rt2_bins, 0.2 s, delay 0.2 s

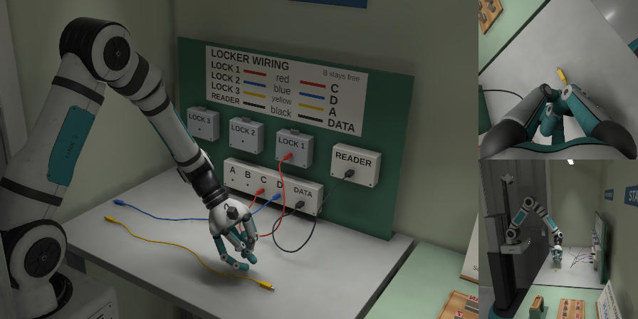R 507 -194 69, -3 -67 -74, 4 74 -67, 32, tips 0 20 122, -21 6 83, 16 22 147, -15 21 146, 11 14 100. Base. Camera -394 -711 788, 77 48 -41, 53 -85 1

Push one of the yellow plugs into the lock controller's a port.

0 128 117 121 128 128 131 195 128 128 128 128 128 128 128 128 128 128 128 128 128 128 128 128 128 128
